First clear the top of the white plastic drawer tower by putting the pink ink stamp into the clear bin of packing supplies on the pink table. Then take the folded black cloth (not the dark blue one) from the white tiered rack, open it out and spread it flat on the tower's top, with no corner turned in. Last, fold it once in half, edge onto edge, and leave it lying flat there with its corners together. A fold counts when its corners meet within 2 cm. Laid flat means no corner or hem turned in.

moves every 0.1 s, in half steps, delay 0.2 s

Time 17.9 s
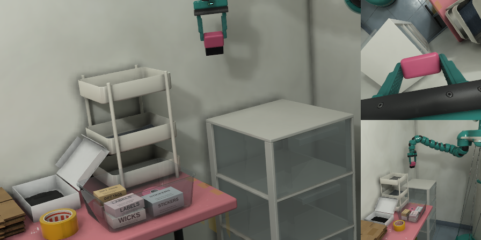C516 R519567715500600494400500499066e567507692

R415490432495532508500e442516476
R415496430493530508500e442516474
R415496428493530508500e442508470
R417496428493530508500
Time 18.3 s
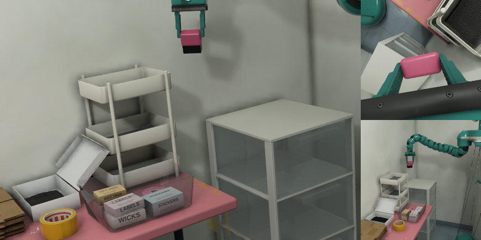C516 R500563702493600493403495522066e555507686

R417498424493530508500e440520466
R417498424493530508500
R419506422491530509500
R426508420493530510500
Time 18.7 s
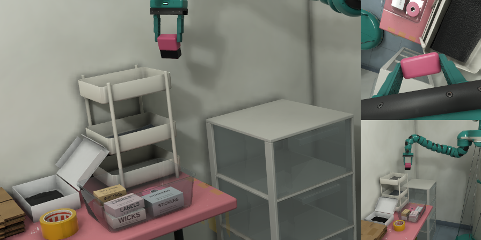C516 R482562687487599490410493543066e542509679

R436516417491528509500
R446526418489526507500
R454538418489524507500
R458548415487524507500
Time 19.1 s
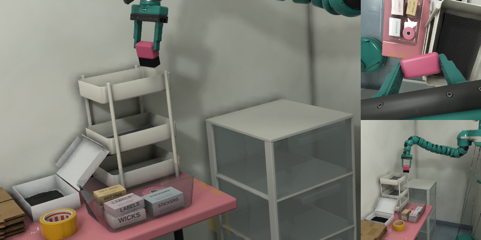C516 R466565670479597488422491562066e533511669

R464552413487524509500
R468556411487524509500
R479548430489518507500
R487536455494512506500
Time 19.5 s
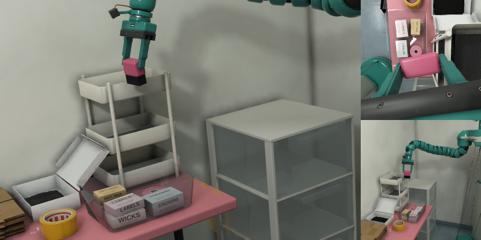C516 R456575653473595483435495576066e529518661

R494528473496508504500
R494524475496508502500
R494524475496508502500
R494524477496508504500e486618451
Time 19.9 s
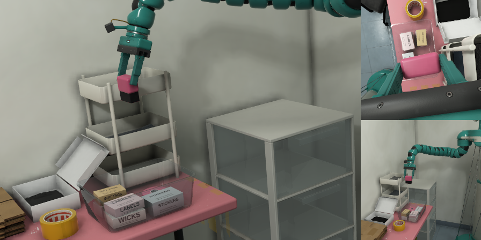C516 R452584642468593481444497583066e529524655

R494546477496508502500e482618441
R494582477e483620429
R495612480498504500500e487620427
R501624486e489618431
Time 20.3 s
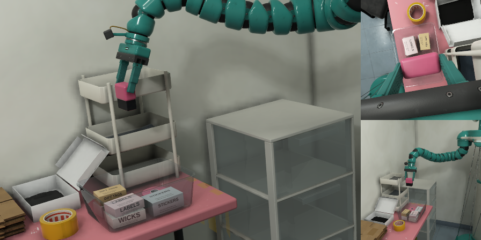C516 R450589637465592479447499585066e527541648

R504622494e492608443
R504612498e498588466
R504608500e505570488
R502606500e508560503
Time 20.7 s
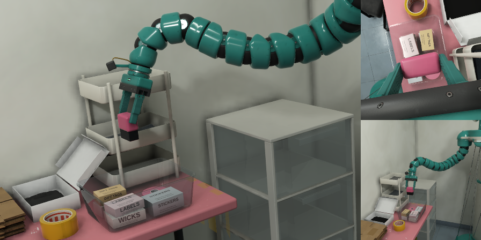C516 R450612635465591478449501586066e525564635

R500602502e509552511
R502600500
R502590500
R502580500
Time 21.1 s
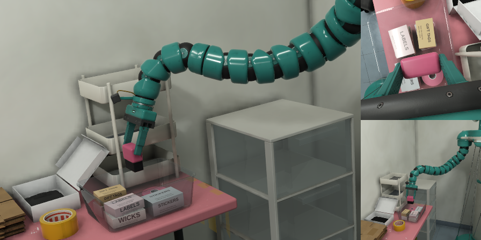C516 R450636635466592479449500586066e526577634

R500564500
R504554500
R500532502
R502512500e497500512
